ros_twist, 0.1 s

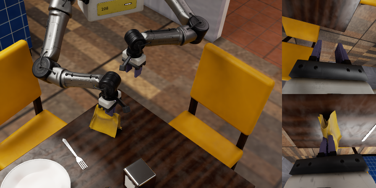R 548 -222 865, 1 0 -100, 52 -85 1, 2. L 434 -63 957, 0 0 -100, -89 -45 0, 41. Base. Camera 1572 -628 2103, -62 33 -71, 42 90 6

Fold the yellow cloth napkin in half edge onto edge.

right_twist: {linear: {x: -0.046, y: 0.078, z: 0.079}, angular: {x: 0.00, y: 0.00, z: 0.00}}
right_gripper: {position: 0.000}
left_twist: {linear: {x: 0.000, y: 0.000, z: 0.000}, angular: {x: 0.00, y: 0.00, z: 0.00}}
left_gripper: {position: 0.041}
cmd_vel: {linear: {x: 0.000, y: 0.000}, angular: {z: 0.00}}
